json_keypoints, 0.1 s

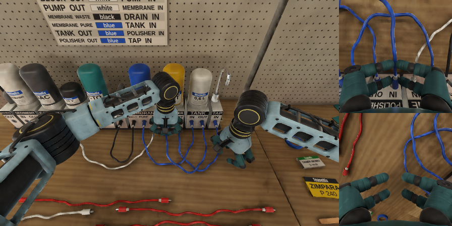R 408 -196 92, 0 0 -100, 83 56 0, 22, tips 19 -19 109, 19 19 109, -19 19 109, -19 -19 109. L 517 12 80, 2 0 -100, 1 100 0, 1, tips 19 8 109, 19 -10 109, -19 -13 109, -19 13 109. Base. Head 0 45. Camera 136 -1 571, 71 0 -71, 0 -100 0
{"right": {"points": [408.7, -195.6, 212.0, 391.1, -207.2, 92.1, 425.6, -183.9, 92.0], "thumb": [18.6, -19.1, 109.3], "index": [18.6, 18.7, 109.3], "middle": [-18.6, 19.3, 109.4], "ring": [-18.6, -18.8, 109.3]}, "left": {"points": [514.9, 11.4, 200.1, 517.5, 22.6, 80.1, 517.3, 1.1, 80.1], "thumb": [18.6, 7.9, 109.1], "index": [18.6, -9.8, 109.1], "middle": [-18.6, -13.3, 108.6], "ring": [-18.6, 12.8, 108.6]}, "base": [0.0, 0.0, 0.000], "head": [-0.001, 0.785]}

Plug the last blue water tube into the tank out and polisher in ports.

{"right": {"points": [387.8, -199.9, 204.7, 368.3, -208.1, 84.8, 406.4, -191.4, 84.7], "thumb": [18.6, -18.6, 109.2], "index": [18.6, 18.8, 109.2], "middle": [-18.6, 18.3, 109.4], "ring": [-18.6, -18.9, 109.2]}, "left": {"points": [518.2, 6.9, 191.9, 521.7, 17.4, 72.0, 521.4, -2.6, 71.9], "thumb": [18.6, 5.6, 107.4], "index": [18.6, -6.1, 106.8], "middle": [-18.6, -10.4, 106.7], "ring": [-18.6, 10.1, 106.8]}, "base": [0.1, 0.0, 0.000], "head": [0.000, 0.782]}
